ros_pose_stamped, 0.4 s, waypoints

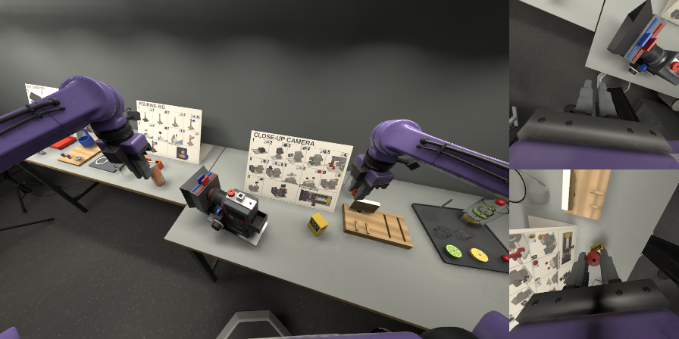R 447 -342 1102, 0 -1 -100, -100 -6 0, 24. L 479 299 1185, 0 0 -100, -18 -98 0, 12. Base. Camera 131 -4 1537, 70 -3 -71, -4 -100 0
right_pose: {position: {x: 0.4466, y: -0.3422, z: 1.1017}, orientation: {x: 0.730, y: -0.684, z: 0.004, w: 0.006}}
right_gripper: {position: 0.0244}
left_pose: {position: {x: 0.4792, y: 0.2995, z: 1.1855}, orientation: {x: 0.996, y: -0.088, z: 0.001, w: 0.000}}
left_gripper: {position: 0.0124}
base: {forward: 0.0000, left: 0.0000, turn_left: 0.000}

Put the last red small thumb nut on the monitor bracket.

right_pose: {position: {x: 0.4472, y: -0.2344, z: 1.1301}, orientation: {x: 0.934, y: -0.357, z: -0.001, w: 0.004}}
right_gripper: {position: 0.0003}
left_pose: {position: {x: 0.4792, y: 0.2997, z: 1.1854}, orientation: {x: 0.996, y: -0.094, z: 0.000, w: 0.002}}
base: {forward: -0.0001, left: 0.0000, turn_left: 0.000}
